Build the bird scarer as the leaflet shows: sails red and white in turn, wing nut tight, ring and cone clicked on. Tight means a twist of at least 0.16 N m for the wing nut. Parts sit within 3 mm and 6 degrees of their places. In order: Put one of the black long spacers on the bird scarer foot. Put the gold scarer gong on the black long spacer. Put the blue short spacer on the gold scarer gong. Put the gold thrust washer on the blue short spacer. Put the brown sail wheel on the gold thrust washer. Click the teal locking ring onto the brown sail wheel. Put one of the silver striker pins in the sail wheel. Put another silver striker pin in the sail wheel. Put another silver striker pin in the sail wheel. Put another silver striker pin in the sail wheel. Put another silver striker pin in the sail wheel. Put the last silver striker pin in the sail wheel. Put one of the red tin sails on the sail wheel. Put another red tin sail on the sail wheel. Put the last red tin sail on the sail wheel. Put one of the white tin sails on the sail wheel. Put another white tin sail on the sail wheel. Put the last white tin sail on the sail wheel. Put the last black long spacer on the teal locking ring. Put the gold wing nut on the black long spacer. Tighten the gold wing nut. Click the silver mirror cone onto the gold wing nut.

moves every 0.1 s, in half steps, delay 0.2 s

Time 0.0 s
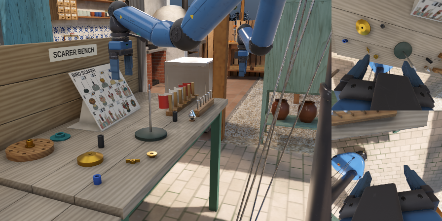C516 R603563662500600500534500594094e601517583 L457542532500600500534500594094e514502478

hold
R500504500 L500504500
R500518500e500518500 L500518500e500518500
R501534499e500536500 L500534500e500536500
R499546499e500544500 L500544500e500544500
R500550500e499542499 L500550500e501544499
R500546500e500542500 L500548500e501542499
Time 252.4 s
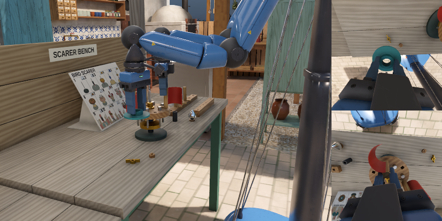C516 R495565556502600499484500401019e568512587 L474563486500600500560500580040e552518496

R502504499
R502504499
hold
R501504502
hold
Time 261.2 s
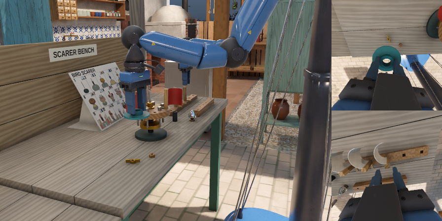C516 R527580688500600500540500592034e585518633 L474563486500600500560500580040e552518496

R503504501
R501508502
R502512503
R502514503
R504520502
R504522502
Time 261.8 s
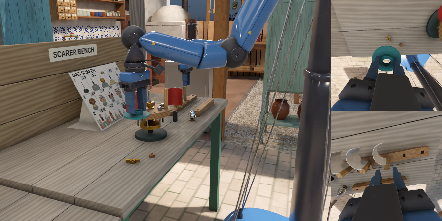C516 R528582689500600500540500592034e585518634 L474563486500600500560500580040e552518496

R503524501
R500524500
R500520500
R500514500
R500510500
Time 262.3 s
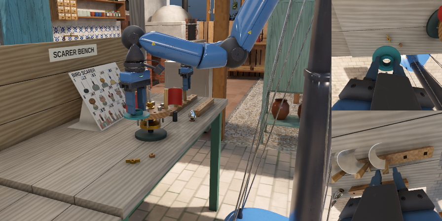C516 R528589689500600500540500592034e585518634 L474563486500600500560500580040e552518496

R500506500
hold
hold
R500500500500500500474
hold
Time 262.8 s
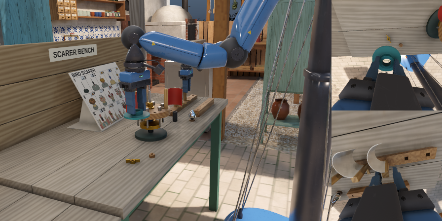C516 R528591689500600500540500592034e585517634 L474563486500600500560500580040e552518496

hold
hold
hold
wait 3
R500496500
R500490500
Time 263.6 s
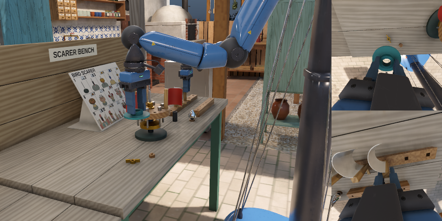C516 R528591689500600500540500592019e585517634 L474563486500600500560500580040e552518496

R500480500
R500468500
R503452501
R507438495500498500500
R513426476500490500500
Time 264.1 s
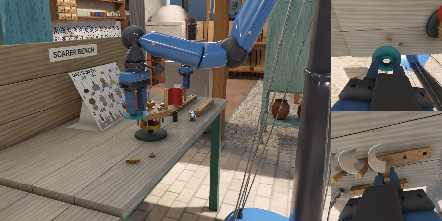C516 R528584689500600500540500592019e585518634 L474563486500600500560500580040e552518496

R516420457500478500500
R514426439499472498500
R506436428497470499500
R492460425498466501500
R476482427500464500500
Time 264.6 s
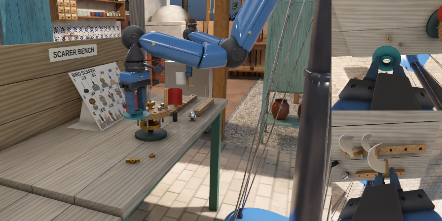C516 R531564677500600501521500598019e591522626 L474563486500600500560500580040e552518496

R468492425500464500500
R465496425500464500500
R465494422498464501500
R466490419499464503500
R466490419499464503500
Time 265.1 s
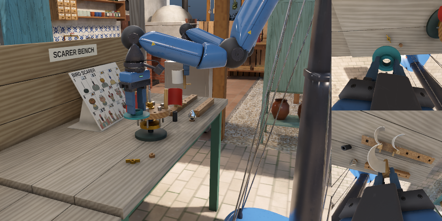C516 R523561655499600501486499599019e592523618 L473563486500600500560500580040e552518496

R465490417501464502500
R463494419500464500500
R463496421498464501500
R462496424499464503500
R462492424499464503500
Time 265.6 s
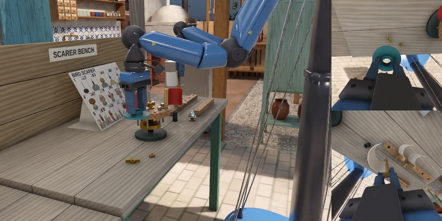C516 R514559632498600501453498588019e589523613 L474563486500600500560500580040e552518496

R464488420498464501500
R467484418499464503500
R474478416499464503500
R475470415499464503500
R475468415499466503500
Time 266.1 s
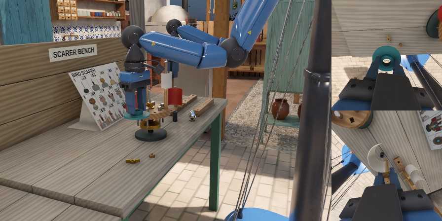C516 R505555610496600500425497567019e583522607 L474563486500600500560500580040e552518496

R477470414499466503500
R475474415501464504500
R475478415501464504500
R473480412499468503500
R469482410500470500500
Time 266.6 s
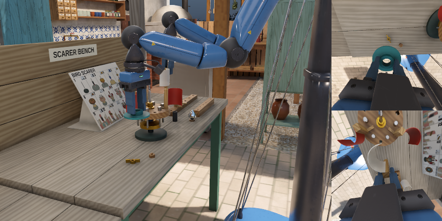C516 R498548586493600499407494537019e576518600 L474563486500600500560500580040e552518496

R471484408500472500500
R472484407500472500500
R477488421501468497500
R482490439501466497500
R483494451499466498500
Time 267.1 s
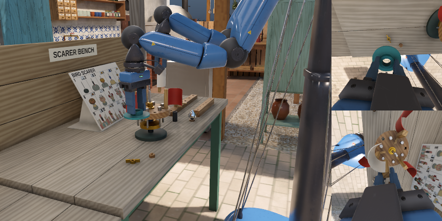C516 R491544561494600498401495509019e565511588 L474563486500600500560500580040e552518496

R483498458499464496500
R485500461499464496500
R487504463501466497500
R490526468502474499500
R496548476502482499500
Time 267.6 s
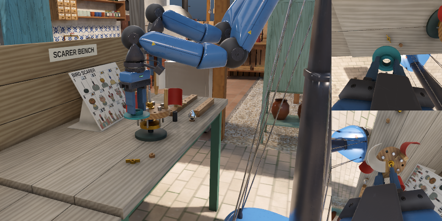C516 R486544548499600498403498475019e558503582 L474563486500600500560500580040e552518496

R500560486
R500558493498498501500
R499542498
R498522501
R498510501
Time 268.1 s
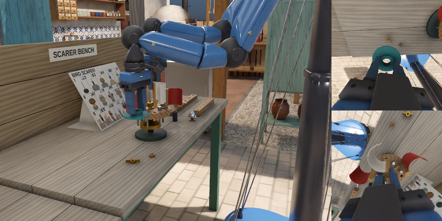C516 R486558544500600498406499467019e558503580 L474563486500600500560500580040e552518496

R501506502
R500502500
R500500500
hold
hold
R501500502
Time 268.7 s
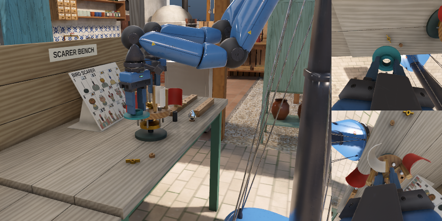C516 R485560545499600498406499467019e558503580 L474563486500600500560500580040e552518496

R501500504
hold
R499502503
R501506502
R501508502
R503510501
